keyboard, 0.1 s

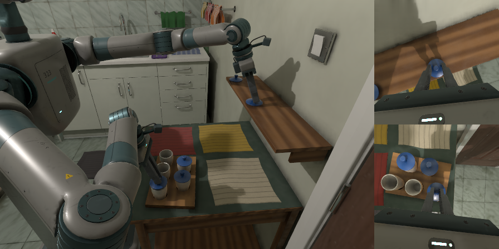R -117 568 520, 30 95 0, -1 0 -100, 17. L 265 356 744, 37 93 -5, -13 0 -99, 34. Base. Camera 1437, -1 54 84, 100 2 0

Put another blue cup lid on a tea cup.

R> f2 x4
